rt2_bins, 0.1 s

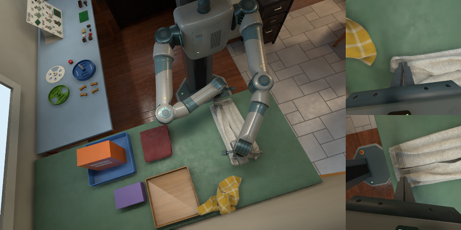R 394 -38 42, -1 0 -100, 94 -33 -1, 2. L 756 -54 34, 0 0 -100, -100 -1 0, 6. Base. Camera 898 -292 1244, -40 -4 -91, 27 95 -16

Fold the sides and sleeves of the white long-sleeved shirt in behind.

0 128 134 128 128 128 120 255 128 128 128 128 128 128 241 128 128 128
